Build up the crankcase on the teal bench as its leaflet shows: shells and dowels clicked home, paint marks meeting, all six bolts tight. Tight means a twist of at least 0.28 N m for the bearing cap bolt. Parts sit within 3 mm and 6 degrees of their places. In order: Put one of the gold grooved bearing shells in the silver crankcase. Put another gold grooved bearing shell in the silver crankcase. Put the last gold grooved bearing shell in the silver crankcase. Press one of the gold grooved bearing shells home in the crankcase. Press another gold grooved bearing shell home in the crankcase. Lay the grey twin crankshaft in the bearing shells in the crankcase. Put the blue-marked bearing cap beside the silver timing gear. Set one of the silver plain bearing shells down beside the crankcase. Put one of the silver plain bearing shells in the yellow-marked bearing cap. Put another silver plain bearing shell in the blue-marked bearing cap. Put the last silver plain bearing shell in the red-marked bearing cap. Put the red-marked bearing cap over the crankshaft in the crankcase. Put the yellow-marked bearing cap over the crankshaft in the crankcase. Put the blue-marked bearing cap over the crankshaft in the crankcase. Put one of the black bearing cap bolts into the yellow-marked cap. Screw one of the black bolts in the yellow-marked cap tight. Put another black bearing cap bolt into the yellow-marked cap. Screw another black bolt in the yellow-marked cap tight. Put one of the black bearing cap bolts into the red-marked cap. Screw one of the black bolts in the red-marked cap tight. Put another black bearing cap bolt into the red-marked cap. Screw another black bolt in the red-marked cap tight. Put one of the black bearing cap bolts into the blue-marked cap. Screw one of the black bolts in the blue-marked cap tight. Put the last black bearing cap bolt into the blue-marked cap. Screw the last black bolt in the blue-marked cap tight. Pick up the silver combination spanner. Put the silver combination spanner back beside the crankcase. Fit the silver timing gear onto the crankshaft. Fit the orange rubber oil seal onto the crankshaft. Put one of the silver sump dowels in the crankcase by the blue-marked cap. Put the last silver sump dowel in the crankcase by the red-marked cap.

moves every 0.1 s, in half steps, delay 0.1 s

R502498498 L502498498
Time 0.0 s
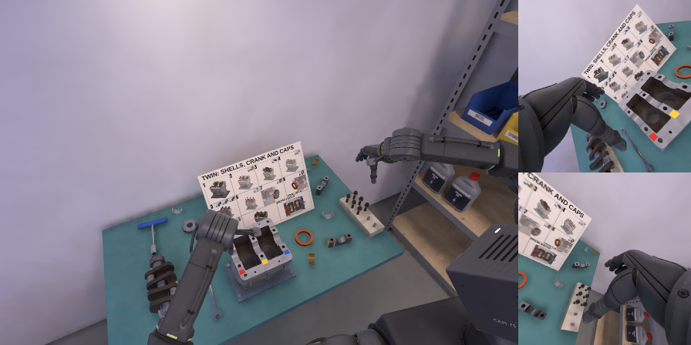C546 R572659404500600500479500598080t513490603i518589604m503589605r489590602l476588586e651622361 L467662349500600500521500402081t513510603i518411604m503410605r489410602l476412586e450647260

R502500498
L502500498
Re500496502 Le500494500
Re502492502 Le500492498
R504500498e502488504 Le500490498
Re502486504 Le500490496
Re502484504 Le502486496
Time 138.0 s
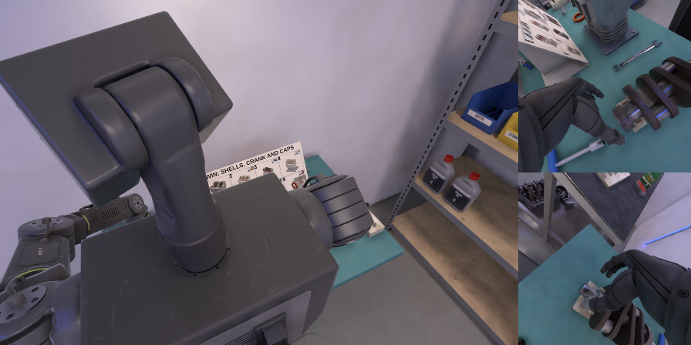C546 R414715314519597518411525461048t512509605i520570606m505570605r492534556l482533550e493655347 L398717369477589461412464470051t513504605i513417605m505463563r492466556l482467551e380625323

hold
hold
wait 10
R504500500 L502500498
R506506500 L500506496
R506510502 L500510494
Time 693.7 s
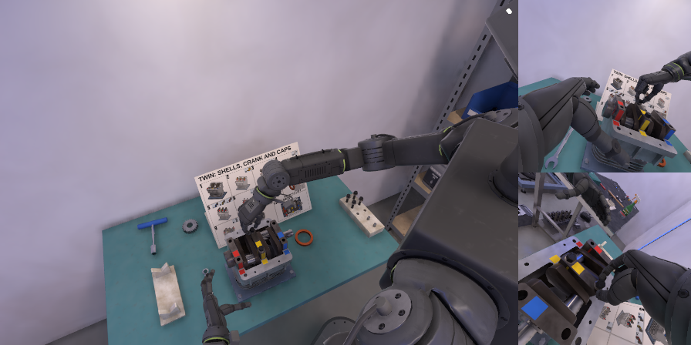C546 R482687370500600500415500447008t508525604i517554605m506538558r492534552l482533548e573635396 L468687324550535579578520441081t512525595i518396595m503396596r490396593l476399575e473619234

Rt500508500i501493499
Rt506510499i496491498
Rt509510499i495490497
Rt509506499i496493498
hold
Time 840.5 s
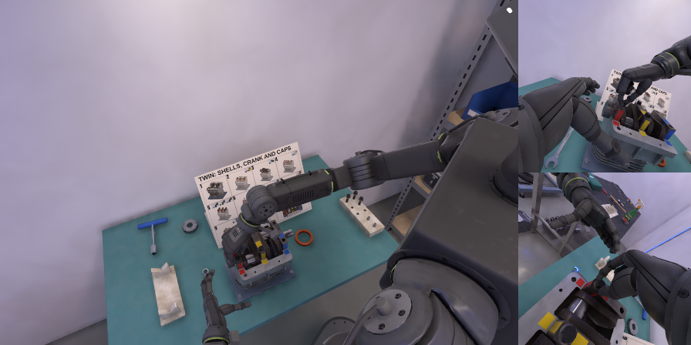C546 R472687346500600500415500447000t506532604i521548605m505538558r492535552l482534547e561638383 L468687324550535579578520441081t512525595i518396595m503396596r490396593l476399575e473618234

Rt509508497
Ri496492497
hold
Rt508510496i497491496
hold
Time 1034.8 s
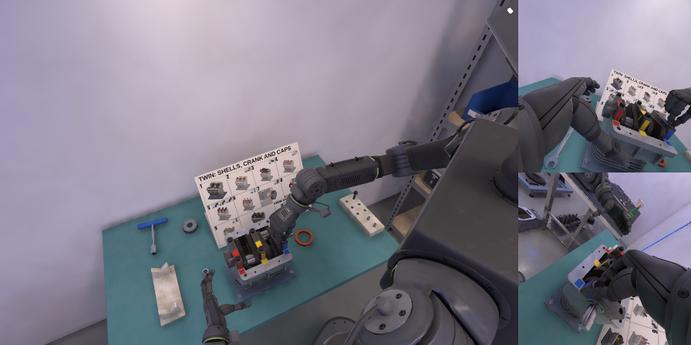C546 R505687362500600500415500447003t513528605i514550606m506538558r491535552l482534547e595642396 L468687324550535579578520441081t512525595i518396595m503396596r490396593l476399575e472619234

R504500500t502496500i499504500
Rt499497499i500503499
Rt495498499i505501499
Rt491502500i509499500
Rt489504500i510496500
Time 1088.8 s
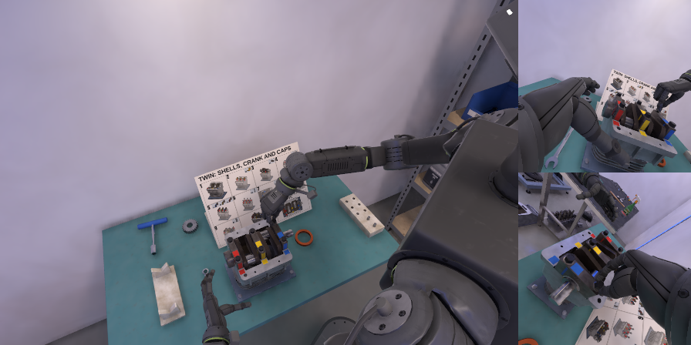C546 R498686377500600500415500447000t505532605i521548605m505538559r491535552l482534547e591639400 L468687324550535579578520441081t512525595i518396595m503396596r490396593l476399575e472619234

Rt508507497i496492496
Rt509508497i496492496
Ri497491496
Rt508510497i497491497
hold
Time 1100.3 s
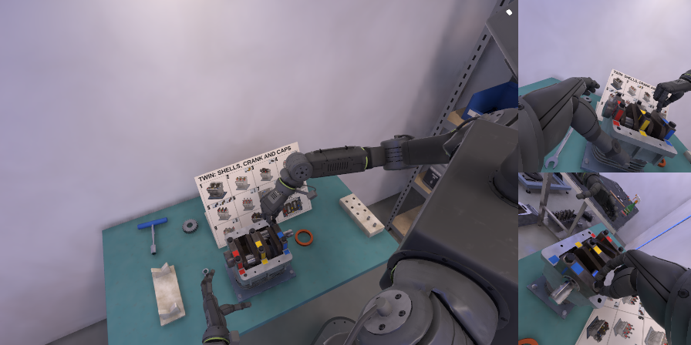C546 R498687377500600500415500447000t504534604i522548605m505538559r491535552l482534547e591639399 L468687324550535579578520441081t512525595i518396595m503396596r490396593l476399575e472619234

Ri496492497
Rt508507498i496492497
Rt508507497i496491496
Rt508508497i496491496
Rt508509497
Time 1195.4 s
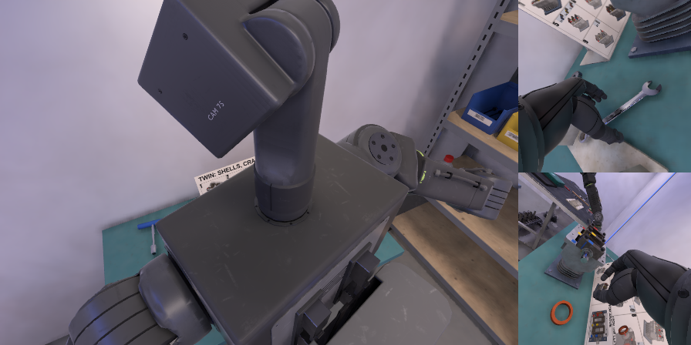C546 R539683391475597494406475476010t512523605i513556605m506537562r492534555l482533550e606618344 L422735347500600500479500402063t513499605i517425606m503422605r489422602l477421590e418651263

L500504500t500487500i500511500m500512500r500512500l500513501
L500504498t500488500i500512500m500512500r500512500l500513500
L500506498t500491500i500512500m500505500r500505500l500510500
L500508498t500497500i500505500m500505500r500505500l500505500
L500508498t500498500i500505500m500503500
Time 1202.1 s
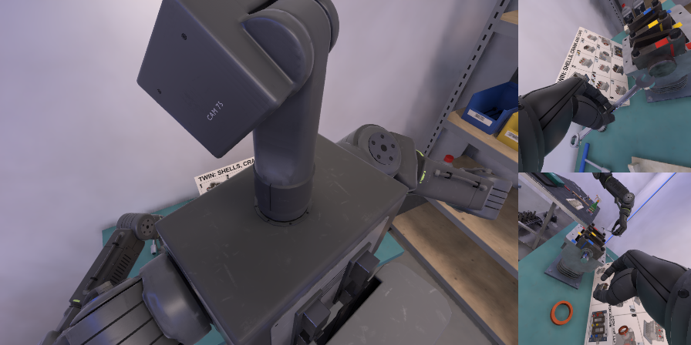C546 R539683391475597494406475476010t512523605i513556605m506537562r492534555l482533550e606618344 L431685364499600501439500421007t513471605i518450605m504451605r489452602l477455592e402640272

L560490568504528504500
L556500560506522504500
L543504545504516502500
L533504529504512502500
L518500515
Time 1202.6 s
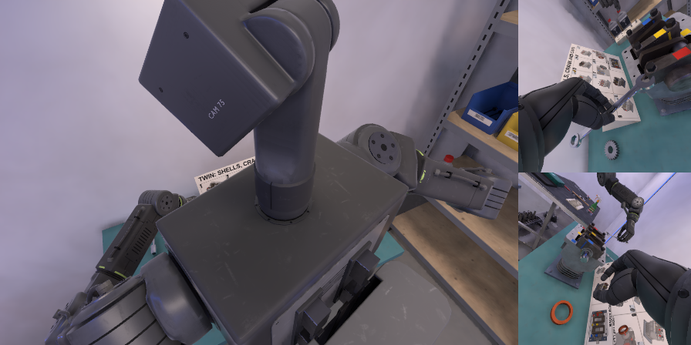C546 R539683392475597494406475476010t512523605i513556605m506537562r492534555l482533550e606618344 L442684377497600504426500433007t513471605i518450605m504451605r489452602l477455592e406641288

hold
hold
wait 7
L504500498498500502500
L508500498494502502500
L510500496
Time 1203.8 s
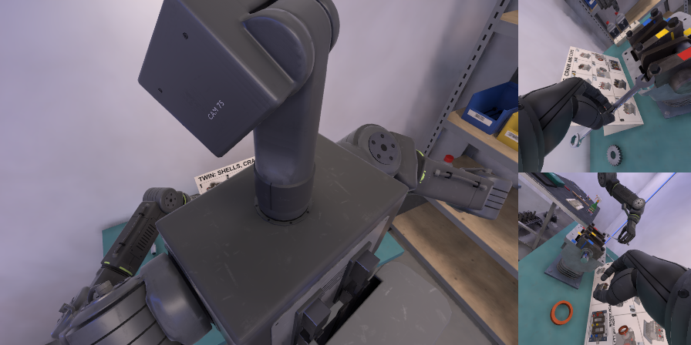C546 R539683391475597494406475476010t512523605i513556605m506537562r492534555l482533550e606618344 L444684378497600504425500434007t513471605i518450605m504451605r489452602l477455592e408641291

L510500494
L510500494
L510500492
L510500492
L510500492
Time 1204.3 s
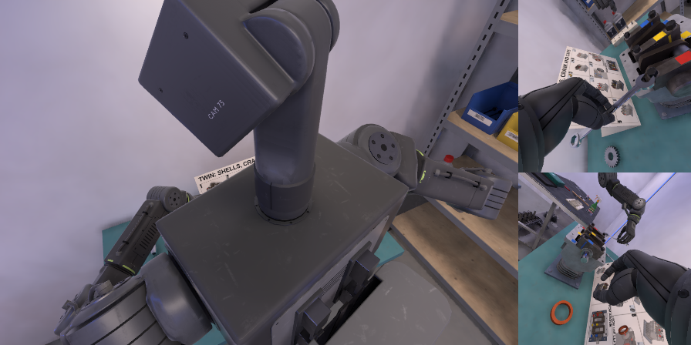C546 R539683391475597494406475476010t512523605i513556605m506537562r492534555l482533550e606618344 L446685378496600502424498435007t513471605i518450605m504451605r489452602l477455592e408641292

L510500492
L510500492
L508500492
L508500494r501504498
L506500494
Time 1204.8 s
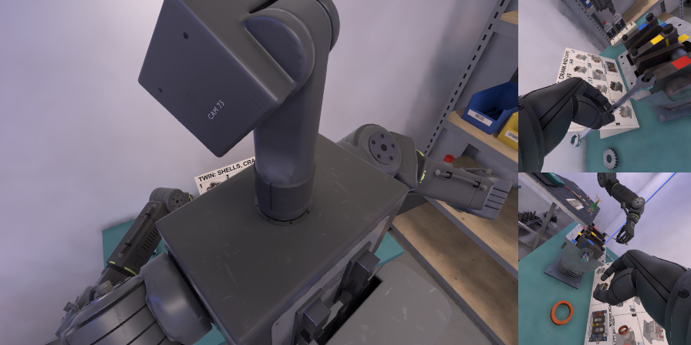C546 R539683391475597494406475476010t512523605i513556605m506537562r492534555l482533550e606618344 L448685377496600502424498435007t513471605i518450605m504451605r489452602l477455592e409642292

L506498494
Lm500504499r500502499
hold
hold
hold
hold
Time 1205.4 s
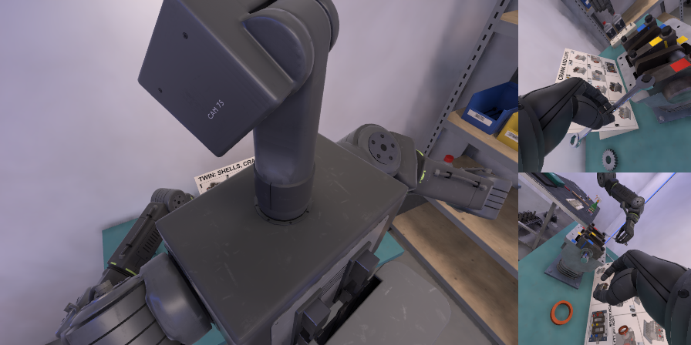C546 R539683391475597494406475476010t512523605i513556605m506537562r492534555l482533550e606618344 L449685376496600502424498435007t513471605i518450605m504451606r489452602l477455592e409642291

hold
L502498496
hold
hold
L500498496
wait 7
L502498498500502500500
L504498500500508500500
L508498504500512500500t501483494m500504498
L510498506500516500500
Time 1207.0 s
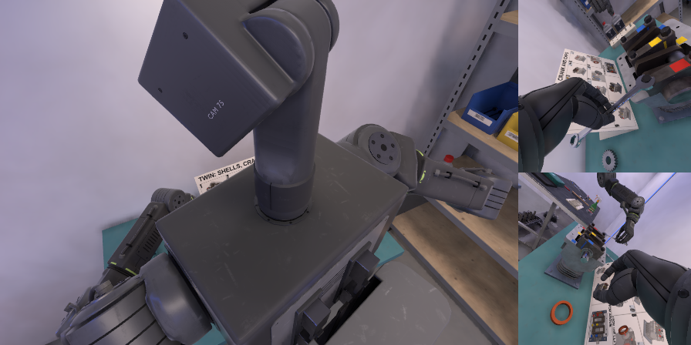C546 R539683391475597494406475476010t512523605i513556605m506537562r492534555l482533550e606618344 L449685376496600502423498436007t513471605i518450605m504451606r489452602l477455592e409642292

L510500506500518500500
L510498506500518500500
L510498506500518500500
L510498506502518500500
L510498506502518500500
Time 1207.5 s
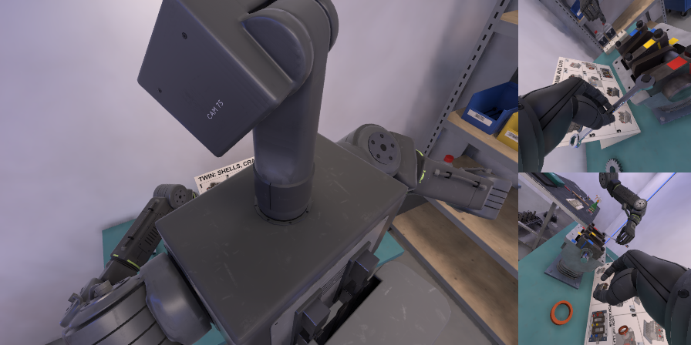C546 R539683391475597494406475476010t512523605i513556605m506537562r492534555l482533550e606618344 L451685378496600502416498445007t513471605i518451605m503451605r489453602l477455592e410641296

L510498506500518500500
L512498506500518500500
L512498506500518500500
L512498504500518500500
L512498504500518500500
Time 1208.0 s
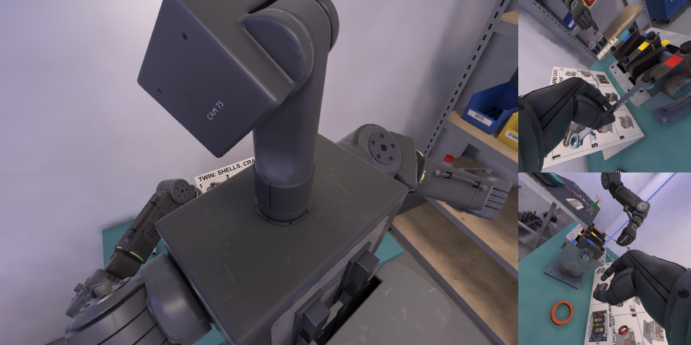C546 R539683391475597494406475476010t512523605i513556605m506537562r492534555l482533550e606618344 L453685379496600503410498456007t513471605i518451605m503452605r489453602l477455592e411640300

L512498504500518500500
L512498504500518500500
L514498504502518500500e505488524
L514498504502518500500
L514498504500518500500e499482526
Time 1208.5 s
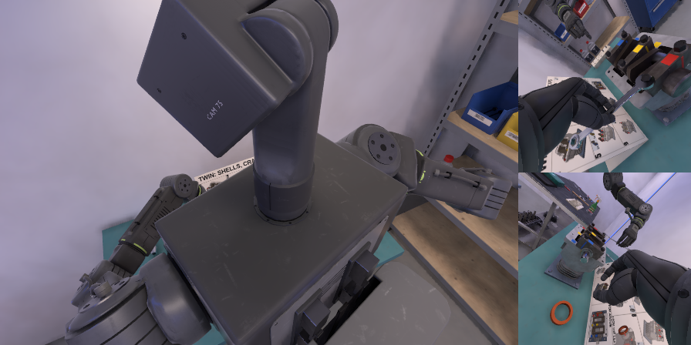C546 R539683391475597494406475476010t512523605i513556605m506537562r492534555l482533550e606618344 L455685381497600503405498469007t513471605i518451605m504452605r489453602l477455592e412639304

L514498504500518500500
L514496502500516500500e499482524
L500498498500500500500t500482493r501500500e500500500
hold
hold
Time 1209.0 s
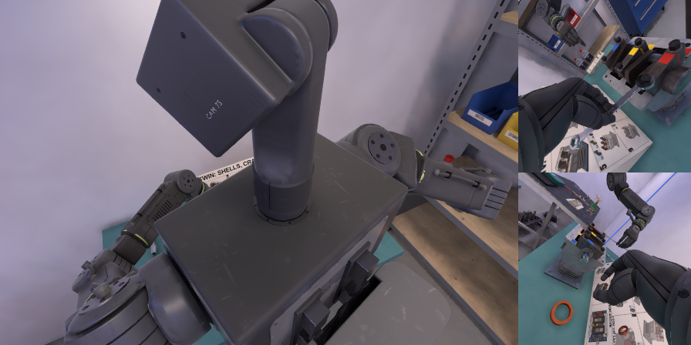C546 R538683391475597494406475476010t512523605i513556605m506537562r492534555l482533550e606618344 L457685382497600504402498479007t514472605i518451605m504452605r489453601l477455592e412636308

L498498496
hold
hold
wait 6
L502498498500504500500
L506498500500508500500e500490512
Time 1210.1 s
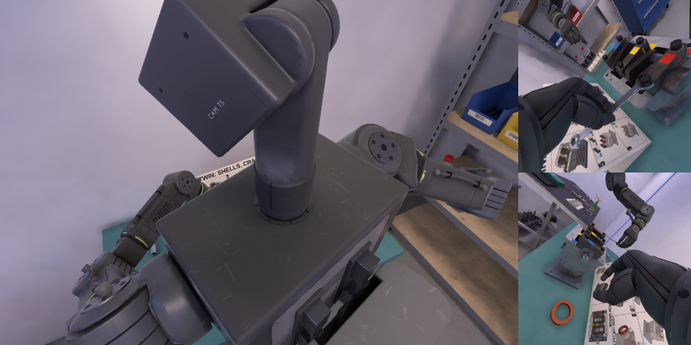C546 R539683391475597494406475476010t512523605i513556605m506537562r492534555l482533550e606618344 L457685382497600503403498476007t514471605i518451605m503451605r490452602l477455592e412637307

L510498500500512500500
L512496500502514500500e499482520
L514496500502516500500
L514498502500516500500e499480524
L512498500500514500500
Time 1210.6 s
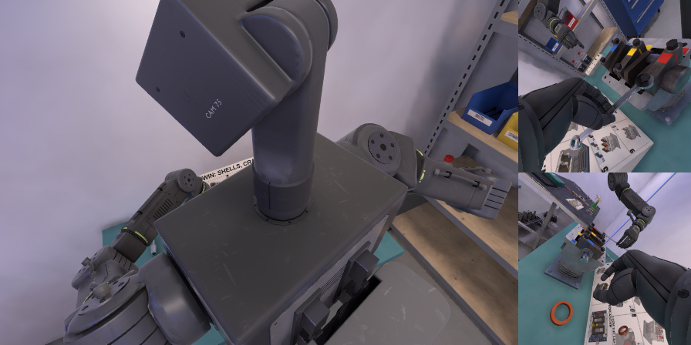C546 R538683391475597494406475476010t512523605i513556605m506537562r492534555l482533550e606618344 L458685382497600504402498483007t514471605i518451605m504452605r490453602l477455592e412634310

hold
Lt498481493m500502499r499501500
hold
hold
hold
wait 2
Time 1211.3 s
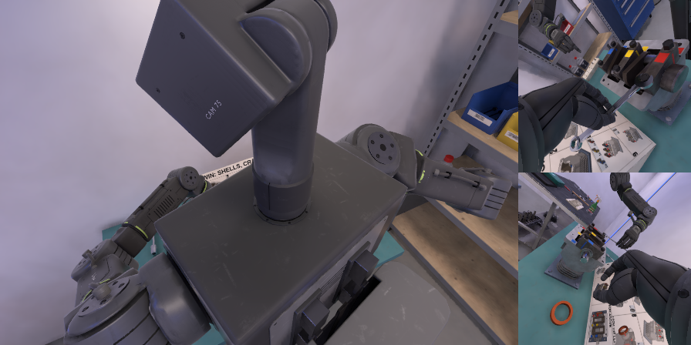C546 R539683391475597494406475476010t512523605i513556605m506537562r492534555l482533550e606618344 L459685382497600504401498490007t513472605i518451605m503452605r489454602l477455592e412633312

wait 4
L498498498500492500500
L492498496500484500500
L488498500
L486496506r501502499
L484496514
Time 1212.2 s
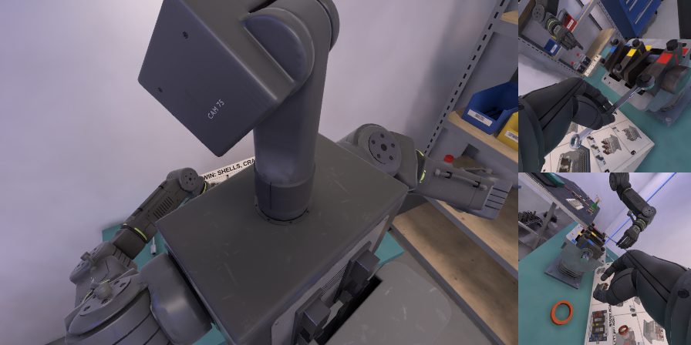C546 R539683391475597494406475476010t512523605i513556605m506537562r492534555l482533550e606618344 L458685382497600503401498484007t513471605i518451605m503451605r489453602l477455592e411633310

L483492521502496500500
L482480513502492500500
L482470497502484502500
L483472472502474504500
L483480452502466504500
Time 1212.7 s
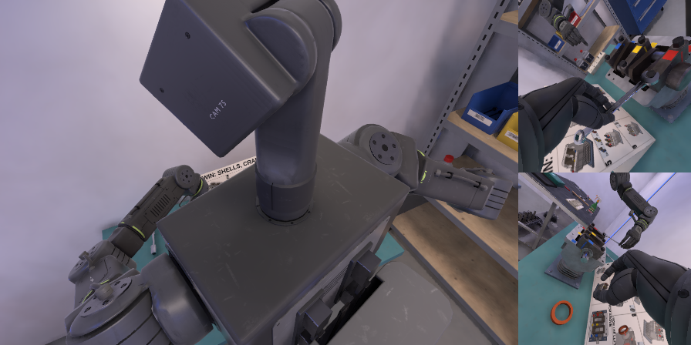C546 R539683391475597494406475476010t512523605i513556605m506537562r492534555l482533550e606618344 L456683384497600504402498480007t513470604i518449606m503451605r490453602l477455592e410632310

L484486436504460504500t499485494i499513495m500505498
L488490424504458504500
L490490422504458504500t503491496i500505498m500505498r500501500l500501500
L494494428502460504500e472506425
L502500514500508500500t502504503i500500502m500503501r499502501l500501500e507498520
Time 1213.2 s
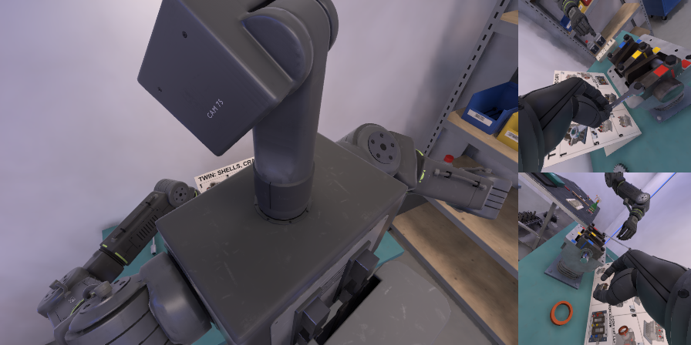C546 R538683391475597494406475476010t512523605i513556605m506537562r492534555l482533550e606618344 L453680373492600505412495453000t510461601i518456603m503454604r490455601l477455592e402634295

L505502536498522498500m500503501r499503501
L505502540t501502503i500502501m500504501
L502500512t502499500i500502499m500501499
Lt502490496i499507497m501503498
Lt503483493i499510496m501506497
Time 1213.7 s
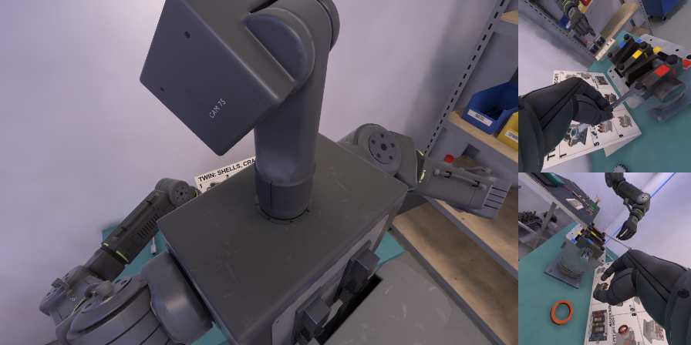C546 R539684392475597494406474476010t512523605i513556605m506537562r492534555l482533550e606618344 L453680375492600504410495457000t512465605i518456606m503457606r489457602l477456592e403634298

Lt503483493i499511496
hold
hold
hold
L502498502500502498500t503487494i498510496
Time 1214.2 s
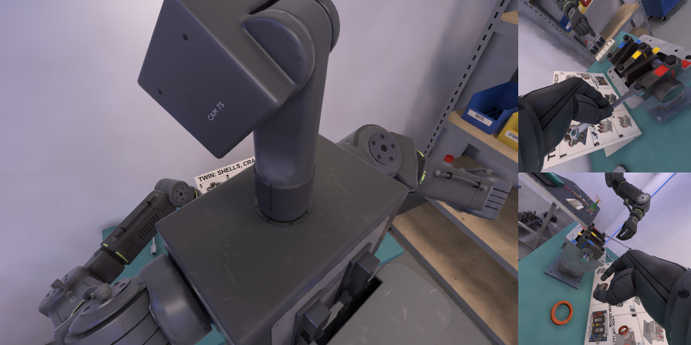C546 R539683391475597494406475476010t512523605i513556605m506537562r492534555l482533550e606618344 L453680375492600505410495457000t512461603i518457605m504458605r489458602l477456592e403634298

L504498508502506498500t502495497i499503498m500499499r500495500l499496500
L504498512502508498500t501510500i500491500m500493499r500487501l499491500
L506500516502510498500t501518501i500487500m500482502r500485500l501488500
L506500516500508498500t501518502i500487500m500486501l500490500
L506500516500508496500i500491500r500494499l500493500
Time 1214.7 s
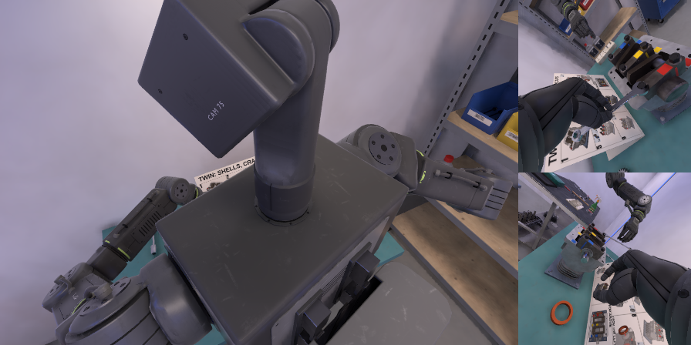C546 R539683391475597494406475476010t512523605i513556605m506537562r492534555l482533550e606618344 L454680376494600505409496460000t512465603i518453605m504453604r489449603l476450592e404633300

L506500516500508496500l500495500
L504498514500508498500
L502498510502506498500
L502498504502504500500
hold
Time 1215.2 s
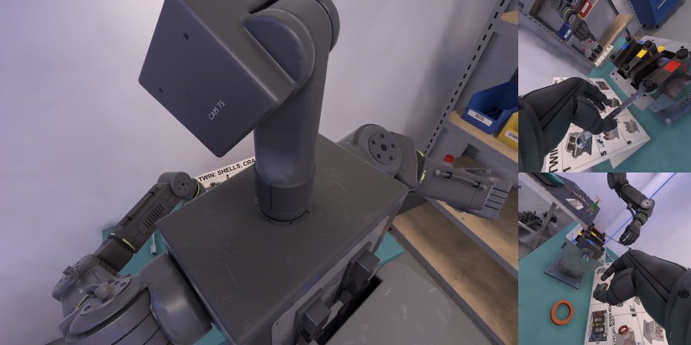C546 R539683391475597494406475476010t512523605i513556605m506537562r492534555l482533550e606618344 L455680380496600505406498465026t513480605i518441605m504442606r489441602l476440592e406633304

hold
hold
L498506498
L498512498
L498518498
L500518498
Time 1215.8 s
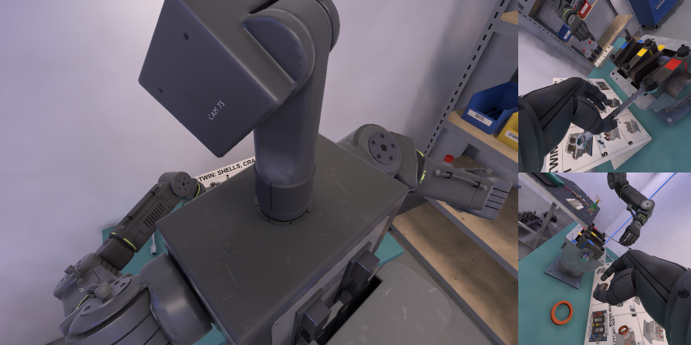C546 R539683391475597494406475476010t512523605i513556605m506537562r492534555l482533550e606618344 L455681381496600506406498466027t513480605i518441605m504442606r489441602l477440592e407633304

L500516498
L500512498
L500508496
hold
hold
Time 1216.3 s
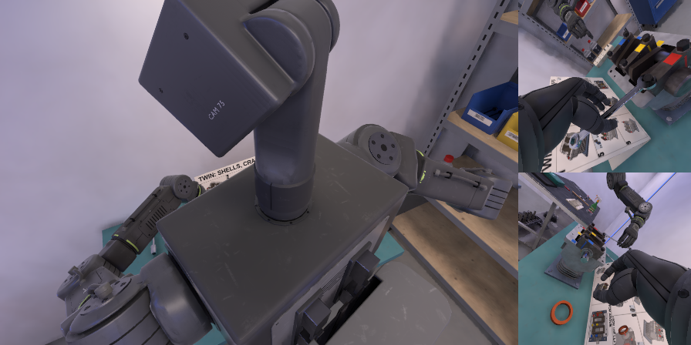C546 R539683391475597494406475476010t512523605i513556605m506537562r492534555l482533550e606618344 L455684381496600506406498466027t513480605i518441605m504442606r489441602l477440592e408634304

hold
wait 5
Lt500495500i500502500m500503500r500502500l500502500
Lt500493500i500505500m500506500r500505500l500505500
Lt500493500i500505500
Lt500494500i500505500m500506500r500505500l500506500
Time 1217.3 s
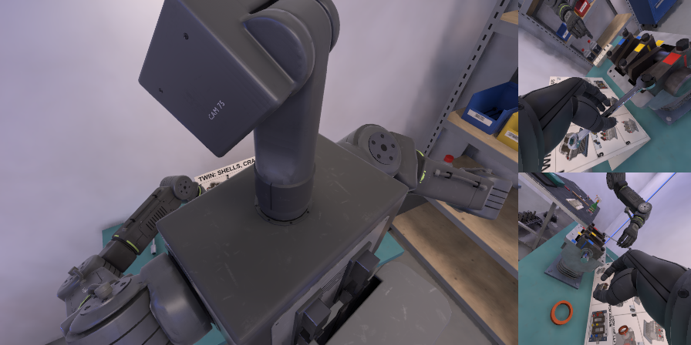C546 R539683391475597494406475476010t512523605i513556605m506537562r492534555l482533550e606618344 L455684381496600506406498466021t513477605i518443605m504444606r489443602l476442592e408635304

Lt500495500i500505500m500506500r500505500l500506500
Lt500495500i500505500m500506500r500505500l500506500
Lt500495500i500506500m500506500r500505500l501506500
Lt500494500i500506500m500506500r500505500l501506500
Lt500494500i500506500r501505500l500505500
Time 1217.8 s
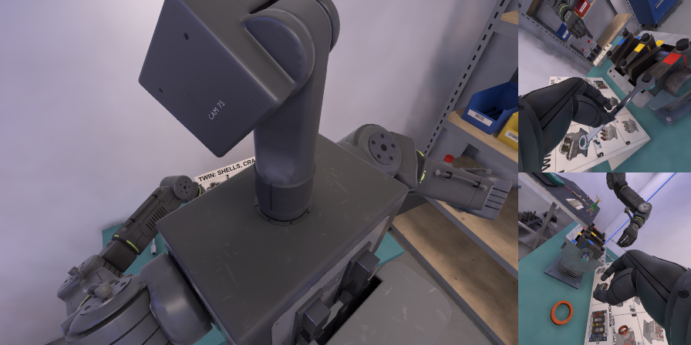C546 R539683391475597494406475476010t512523605i513556605m506537562r492534555l482533550e606618344 L455684381496600506406498466002t513468605i518452606m504454606r489451602l477452592e408634304

Lt500497499m500502499r501506500
Lt501489496i499507498m500504498r500504500
Lt501485495i499508497m500505498
Lt503473486i499515493m500508496
Lt503479490i499512494m500505497
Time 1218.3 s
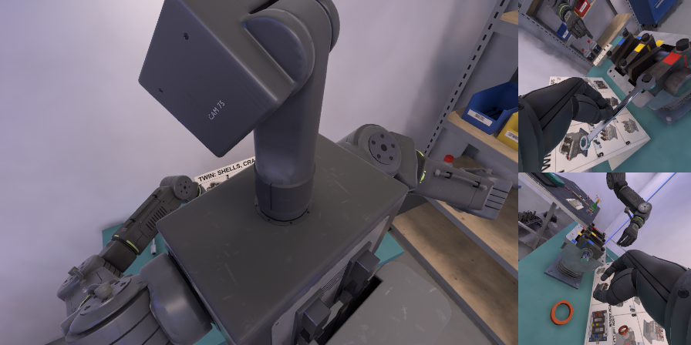C546 R539683391475597494406475476010t512523605i513556605m506537562r492534555l482533550e606618344 L455684381496600506406498466000t513463604i517456606m503459605r489457602l476456592e408635304

Lt502487494i500509496m501503498
Lt503488495i501511496
Lt503484492i501514495m501505498
Lt503482491i500514494m501506497
Lt503484493i499512495m501505498
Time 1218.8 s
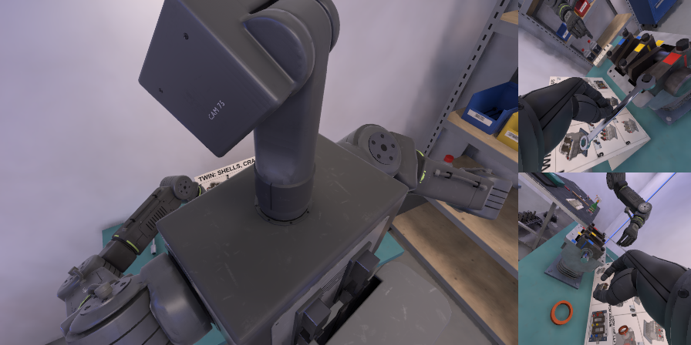C546 R539683391475597494406475476010t512523605i513556605m506537562r492534555l482533550e606618344 L455684381496600506406498466000t512459603i519456606m503459605r489458602l476456592e408635304

Lt502486494
Lt502485493m500505497
Lt502487494i497509496m500504497
L500498498500504500500t502488494
L504498500500506500500t503487494
L506498502500510500500t503485492i498511495m501505497
L508498502500512500500t503484492i498512495
